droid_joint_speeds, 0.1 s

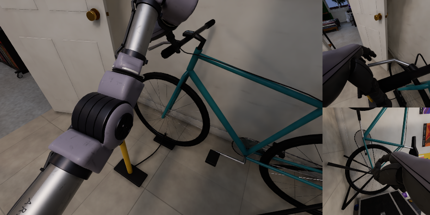R joints -30 -4 96 47 26 -90, 345 -328 315, 56 -66 -50, 81 30 50, 0, tips 33 78 95, 26 110 121, 5 41 64, -11 37 59, -27 36 54. L joints 98 1 37 143 100 -106, 756 288 964, 45 -1 -89, -10 -99 -4, 96, tips 15 18 120, 27 -111 121, 5 -112 122, -17 -113 118, -41 -108 99. Torso joints 57. Base. Head 26 42. Camera 235 37 1178, 67 33 -67, 44 -90 0

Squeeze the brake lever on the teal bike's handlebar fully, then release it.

[0.00, 0.00, 0.00, 0.00, 0.00, 0.00, 1.00, 0.000, 0.000, 0.000, 0.000, 0.000, 0.000, 0.000, 0.000, 0.000, 0.000, 0.000, 0.000, 0.000, 0.000, 0.000, 0.02, 0.00, -0.24, 0.02, -0.17, 0.12, 0.00, 0.000, -0.017, 0.006, 0.000, 0.000, 0.000, 0.000, 0.021, 0.012, 0.000, 0.000, 0.000, 0.003, 0.013, 0.011, 0.000, 0.000, 0.000, 0.00, 0.00, 0.00]
